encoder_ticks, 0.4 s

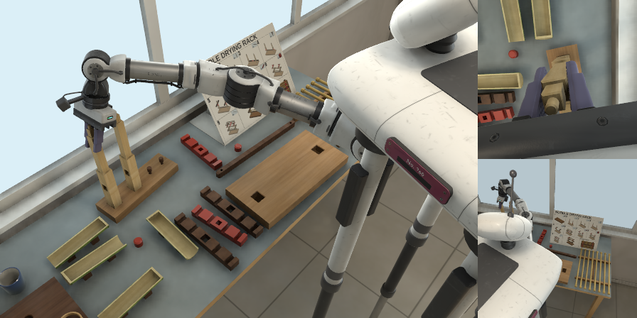R joints -35 99 -84 34 -75 87 -46, 636 618 283, -15 31 -94, 90 44 0, 22. Torso joints 680. Base. Camera -287 663 1100, 61 -32 -72, -47 -88 0
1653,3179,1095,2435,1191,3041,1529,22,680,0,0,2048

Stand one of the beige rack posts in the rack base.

1682,3205,1106,2486,1200,3058,1559,0,680,0,0,2048
